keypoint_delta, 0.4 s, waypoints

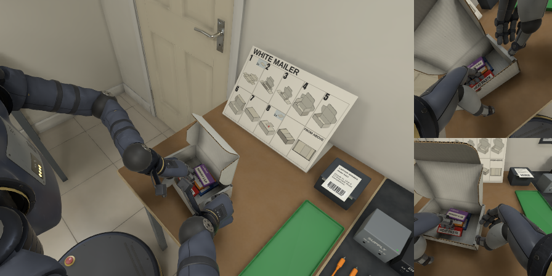R 9 686 360, -31 82 48, 88 6 47, 29, tips 15 25 124, 21 69 125, 4 69 125, -13 70 122, -28 72 109. L -90 727 433, -7 100 -5, -86 -9 -51, 77, tips 15 -3 125, 22 -95 125, 4 -94 126, -12 -94 122, -28 -93 108. Base. Camera 1569, 1 75 67, 100 -1 0

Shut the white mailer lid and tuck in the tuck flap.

R499508503497499498505500502t498496501i500500500m500500500r500500500l500500500 L502430521507499505485501491t500494500i499509500m500506500r500508500l500506501 B500500501
